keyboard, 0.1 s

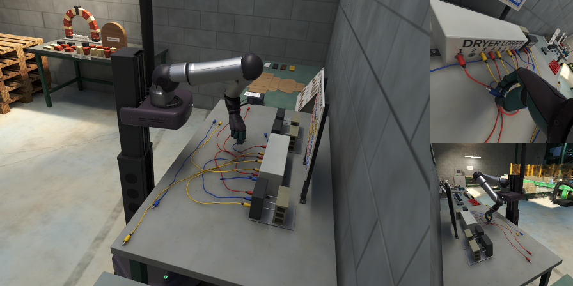R 161 780 1356, 0 100 0, 29 0 -96, 7, tips 15 34 124, 24 58 126, 6 55 125, -10 42 56, -22 42 51. Base. Camera 855, 3 51 86, 100 -5 0

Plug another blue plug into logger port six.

> a4 f1 s25 e6 x7
